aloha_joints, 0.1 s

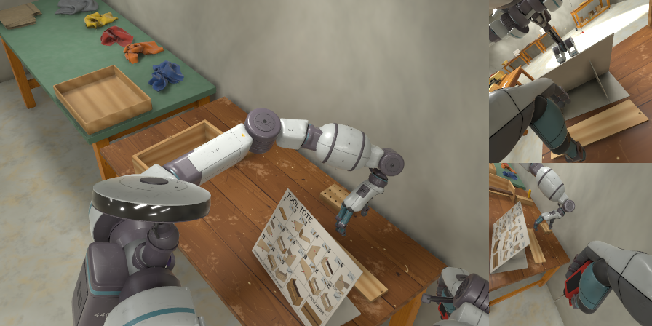R joints 125 62 -89 97 109 -63 -21, 747 -278 422, 3 2 -100, 57 82 4, 32, tips -1 31 149, 31 77 153, 8 89 155. L joints 120 27 -116 57 134 -99 -135, 787 223 200, 0 -1 -100, 93 36 0, 103, tips 21 4 153, 30 -119 154, 6 -120 154. Torso joints 468. Base. Camera 80 -778 1500, 22 72 -66, 95 -31 -1
[2.090, 0.476, -2.023, 0.992, 2.341, -1.731, -2.354, 0.86, 0.021, 0.004, 0.153, 0.030, -0.119, 0.154, 0.006, -0.120, 0.154, 2.180, 1.075, -1.546, 1.690, 1.906, -1.100, -0.372, 0.27, -0.001, 0.031, 0.149, 0.031, 0.077, 0.153, 0.008, 0.089, 0.155, 0.468, 0.000, 0.000, 0.000]

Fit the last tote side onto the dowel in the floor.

[2.049, 0.474, -2.036, 1.027, 2.302, -1.694, -2.405, 0.86, 0.021, 0.003, 0.153, 0.030, -0.119, 0.154, 0.006, -0.120, 0.154, 2.194, 1.076, -1.568, 1.692, 1.912, -1.091, -0.375, 0.14, 0.016, 0.076, 0.134, 0.030, 0.056, 0.144, 0.007, 0.068, 0.147, 0.469, 0.000, 0.000, 0.000]
